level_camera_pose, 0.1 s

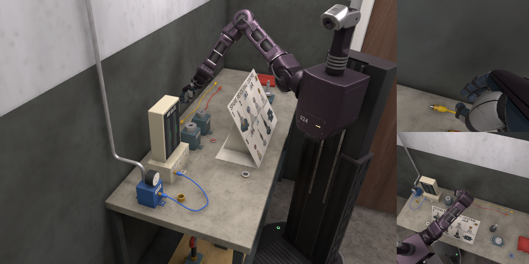R -43 743 1395, 1 100 -9, -69 7 72, 20, tips 17 48 98, 18 81 105, 3 81 105, -8 34 56, -18 33 50. Base. Camera 878, 0 54 84, 100 -1 0
R489686599501600491431507572020t500500500i500500500m500500500r500500500l500500500 B500500500

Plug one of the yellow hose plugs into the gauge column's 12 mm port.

R488692605500600492420505560020l500500499
